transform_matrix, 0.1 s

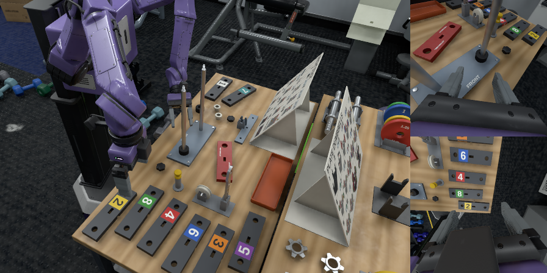R 416 -569 1055, 0 0 -100, 0 -100 0, 94. L 404 -102 815, 32 -75 -57, -92 -39 0, 62. Base. Camera 655 -990 1631, -12 71 -69, 98 21 5
right matrix: 1.000 0.000 -0.001 0.416 0.000 -1.000 0.001 -0.569 -0.001 -0.001 -1.000 1.055; gripper: 0.094
left matrix: 0.223 -0.920 0.321 0.404 -0.528 -0.391 -0.754 -0.102 0.819 -0.001 -0.574 0.815; gripper: 0.062
base: 0.000 0.000 0.000

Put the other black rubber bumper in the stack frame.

right matrix: 1.000 0.000 0.000 0.416 0.000 -1.000 0.000 -0.568 0.000 0.000 -1.000 1.055
left matrix: 0.224 -0.921 0.319 0.399 -0.528 -0.390 -0.754 -0.053 0.819 0.001 -0.574 0.818
